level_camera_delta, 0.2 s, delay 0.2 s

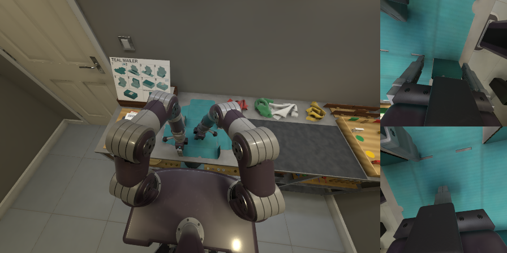R 44 840 428, -26 96 2, 9 0 100, 0. L -55 826 345, 5 100 -8, -9 -7 -99, 94. Base. Head 6 58. Camera 858, 0 85 53, 100 0 0

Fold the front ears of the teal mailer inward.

R500508498500500500505 L500495506500500500500 B500500500
